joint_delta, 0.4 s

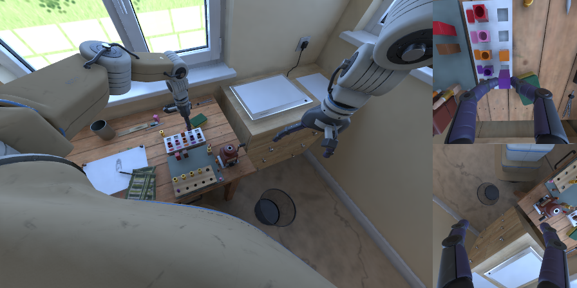R joints 109 11 -100 93 -83 18 81, 391 -124 298, 0 0 -100, 0 100 0, 126, tips 0 -74 146, 0 74 147. L joints 82 26 -111 51 -66 9 -18, 478 345 95, -1 -1 -100, 72 69 -1, 15, tips 0 16 146, 0 -16 146. Torso joints 563. Base. Camera 84 27 668, 50 20 -84, 37 -93 0

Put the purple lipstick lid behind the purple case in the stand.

L472481491460527503489485t500487495i500519492 B500500500
